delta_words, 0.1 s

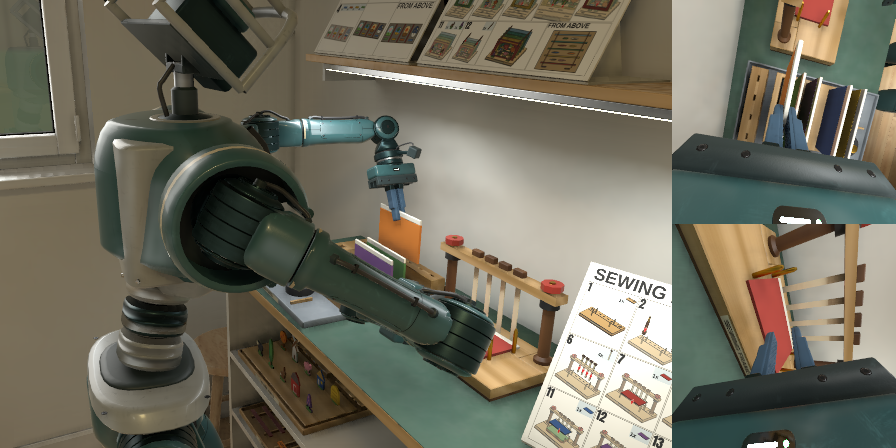R 212 535 1116, 77 38 51, 32 -93 20, 22. L 160 429 1450, 19 90 -39, -88 -2 -47, 5. Base. Camera 615, 1 30 95, 100 -2 0

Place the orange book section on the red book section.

R left 14 up 27 near 1 tipaway 7 ccw 5 tipright 10 L right 7 up 42 near 27 tipnear 4 ccw 3 tipleft 2 close 5 B500500500
